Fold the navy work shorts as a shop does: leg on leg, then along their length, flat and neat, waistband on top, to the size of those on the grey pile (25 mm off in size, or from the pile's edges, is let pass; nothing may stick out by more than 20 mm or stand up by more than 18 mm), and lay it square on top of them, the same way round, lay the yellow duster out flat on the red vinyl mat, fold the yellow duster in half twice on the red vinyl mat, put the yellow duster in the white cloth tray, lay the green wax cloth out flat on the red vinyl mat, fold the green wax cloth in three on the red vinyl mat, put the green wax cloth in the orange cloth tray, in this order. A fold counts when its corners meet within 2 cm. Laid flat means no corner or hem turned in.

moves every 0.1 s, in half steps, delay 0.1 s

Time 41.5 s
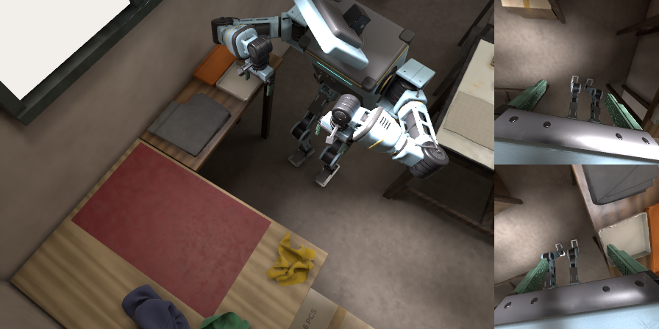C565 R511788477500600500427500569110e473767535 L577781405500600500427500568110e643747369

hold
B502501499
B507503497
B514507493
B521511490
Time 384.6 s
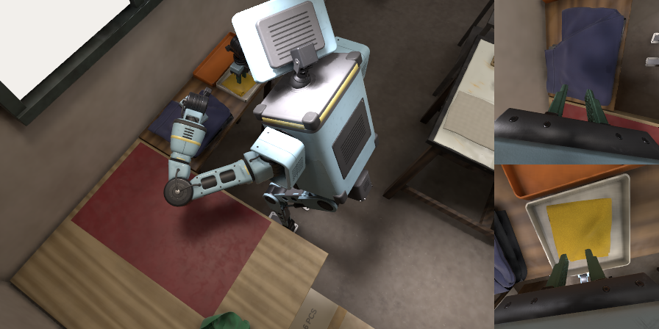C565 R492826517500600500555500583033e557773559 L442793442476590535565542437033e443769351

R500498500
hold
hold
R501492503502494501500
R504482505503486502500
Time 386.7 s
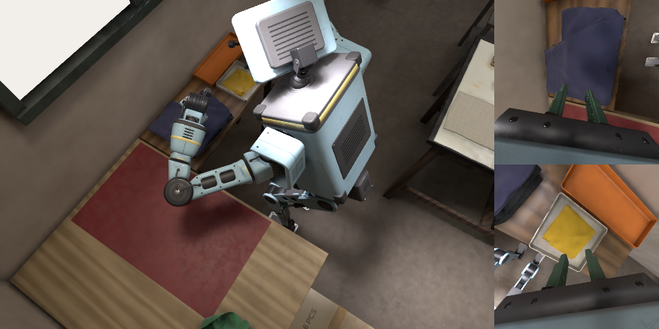C565 R497805524482596519474476594033e565761563 L442793442476590535565542437033e443769351

R503490506508470502500
R503490506510468503500
R503492506510468503500e520490505
R503492506510470503500
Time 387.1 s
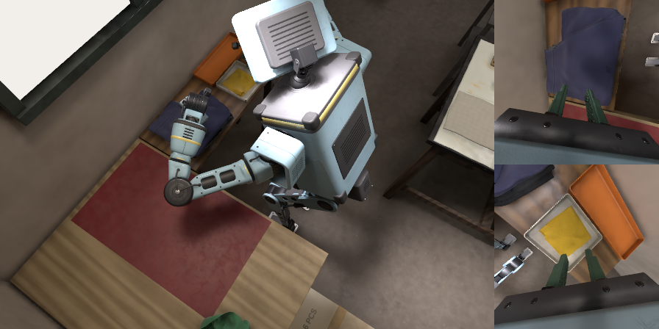C565 R498803526475595521453470583033e569760564 L442793442476590535565542437033e443769351

R503492504510470503500
R503494504510468503500
R503496504508468502500
R503496504508472502500
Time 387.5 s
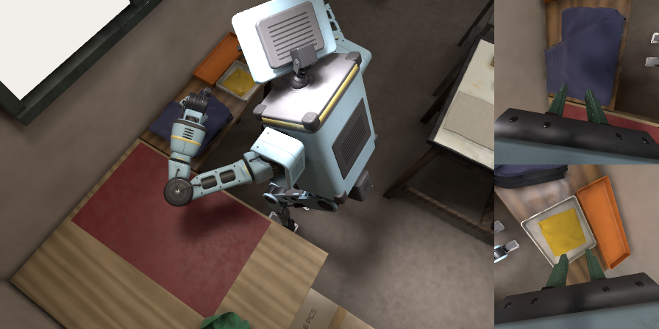C565 R498801527468592521436463567033e574759565 L442793442476590535565542437033e442769351

R502498501508476502500
R502500501506482501500
hold
hold
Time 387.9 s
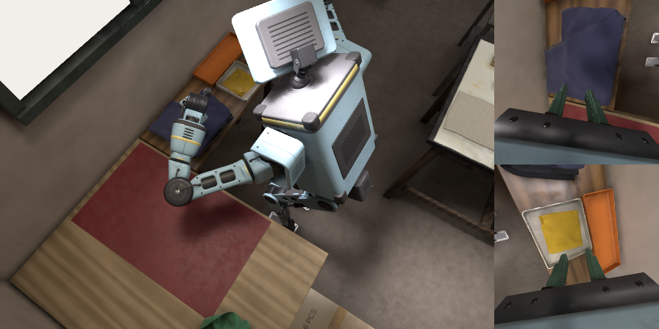C565 R499801527463591520425458552033e578759566 L442793442476590535565542437033e442769351

hold
B500500502
B500500506
B501499513
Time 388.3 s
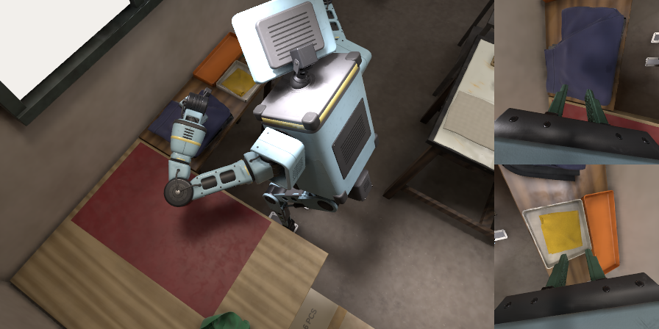C565 R498801527463591519425458551033e577759566 L442793441476590535566542437033e443769351

B501498520
B501498527
B502498533
B502498539
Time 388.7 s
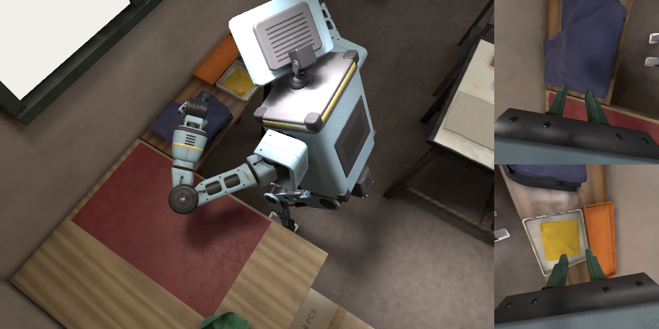C565 R491801523462591517421458546033e569759567 L441793433473590533570542442033e447769344

B502497545
B503496550
R500500500 B503496556
B504496561
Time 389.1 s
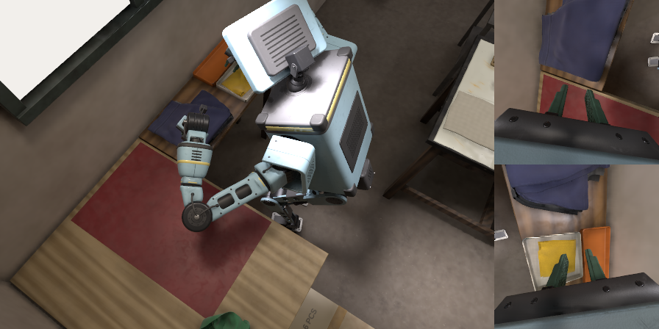C565 R478801512460591511416458534033e549759567 L440793416469590529577542452033e458769330

B504496565
B504495569
B504495573
B504495576
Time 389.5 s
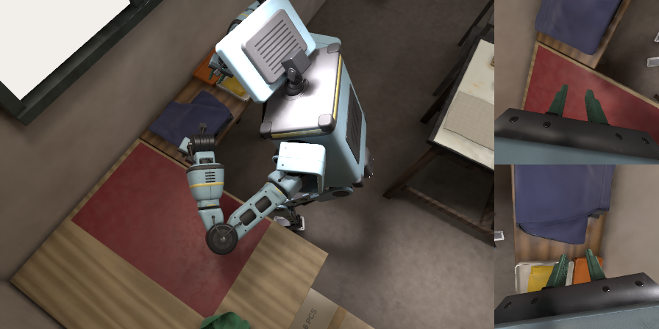C565 R460801494458591503410458516033e520759563 L444793392463590522585542469033e478769312

B504495578
B504494581
B505494582
B505495583
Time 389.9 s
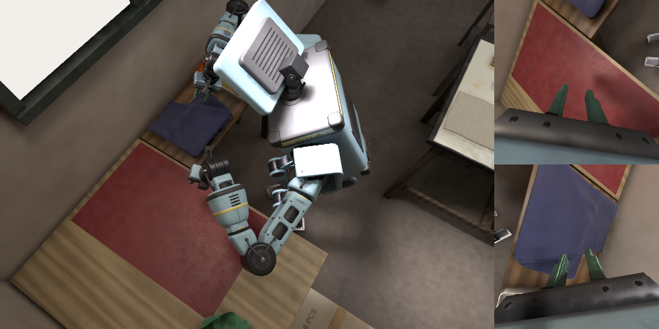C565 R446801468459591492409458494033e488759550 L454793366459590513590542491033e507769296

B505495583
B505494584
B505494583
B504495582
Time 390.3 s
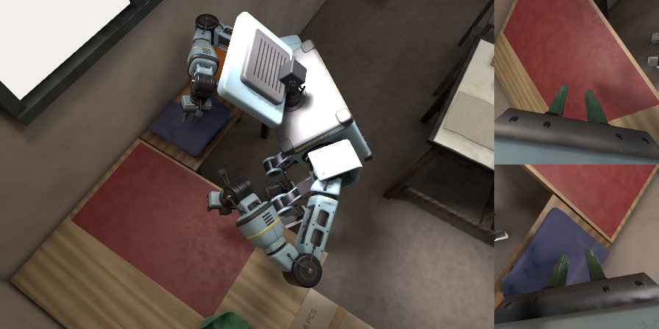C565 R438801438462591482414458471033e457759528 L472793341457590502590542514033e540769287

B504495579
B504495577
B504495574
B504495571
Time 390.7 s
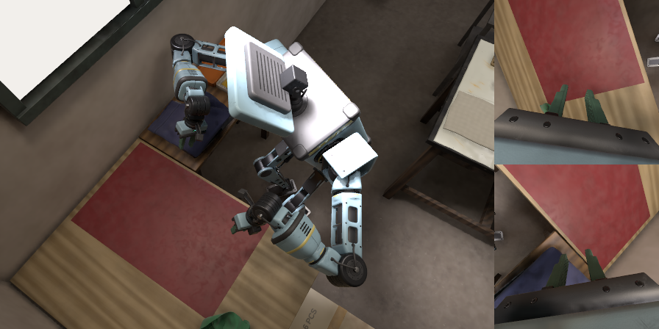C565 R437801409467591474423458451033e435759500 L493793323458590492584542535033e573769287

B504495567
B504496562
B503496559
B503496553
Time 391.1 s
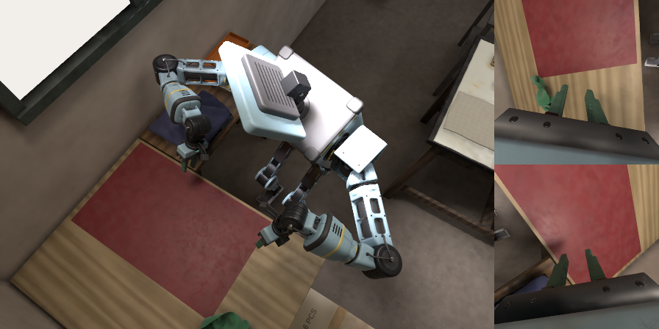C565 R442801385473591468435458437033e421759473 L514793312461590483575542551033e601769293

B503497547
B502497541
B502497536
B501498529
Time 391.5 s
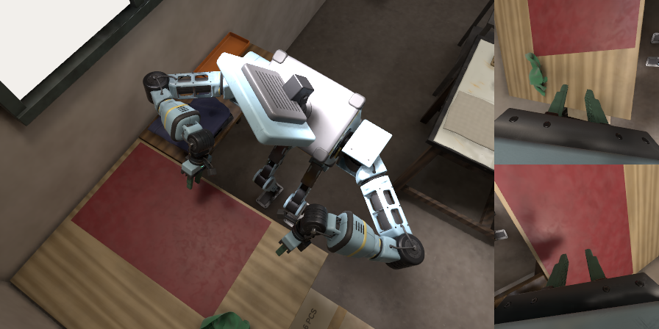C565 R448801369478591464444458428033e415759452 L530793307463590478567542561033e619769301

B501499522
B501499516
B501499509
hold
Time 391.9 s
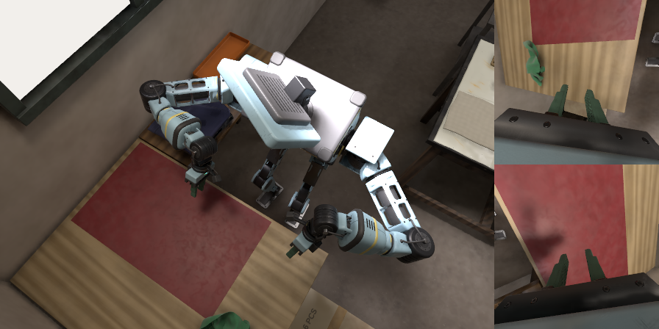C565 R452801362480591463449458425033e413759442 L537793306465590476563542565033e628769306

hold
hold
hold
hold
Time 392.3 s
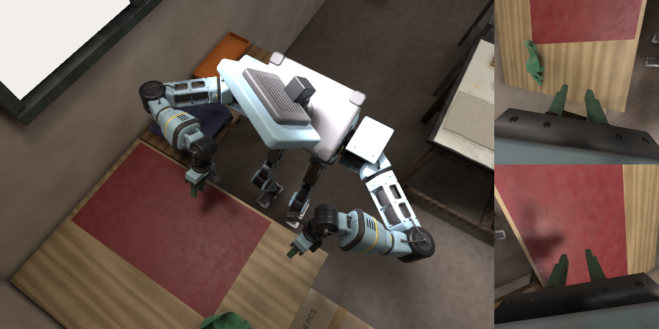C565 R452801362480591463449458425033e413759441 L537793306465590476563542565033e628769306

L491510488497498501500
L482522471494494503500
L470536456490490506500
L463544443487488507500
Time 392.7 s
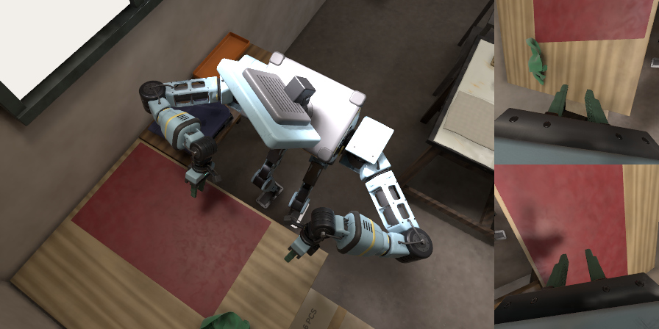C565 R452801362480591463449458425033e413759441 L534796301464589472560545566033e627770306

L459548438485488506500
L457546437484488507500
L458546435486488508500
L460546436486486508500
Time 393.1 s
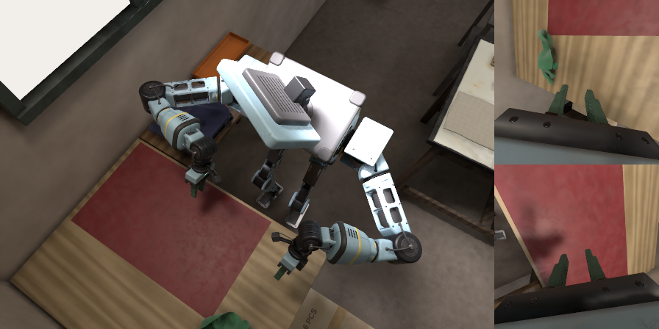C565 R452801362480591463449458425033e413759441 L525807288463584459552555566033e621777305

L460548436484486507500
L462546437484488507500e468524500
L460548436484488507500
L462544440484488507500
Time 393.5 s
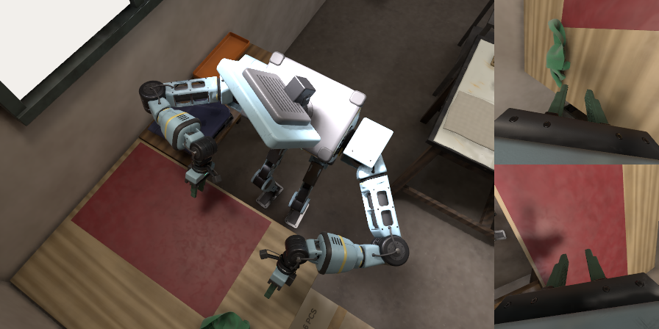C565 R452801362480591463449458425033e413759441 L517817274464577447542564564033e614783305

L470538451487490507500
L478526465491492504500
L487514482
hold
